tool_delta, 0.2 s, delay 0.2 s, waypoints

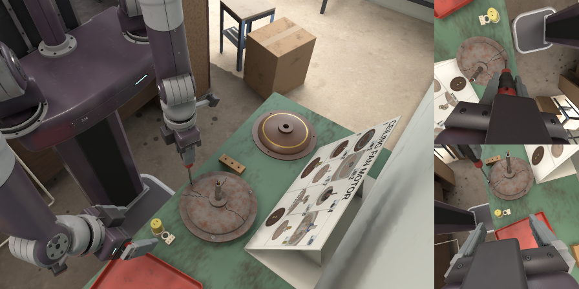R -174 659 274, 39 82 42, 73 0 -68, 94. L -79 665 472, 0 100 0, -48 0 88, 33. Base. Camera 865, 0 80 60, 100 0 0

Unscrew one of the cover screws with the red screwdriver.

R501500500500500500500 L499496502500500426490 B500500500
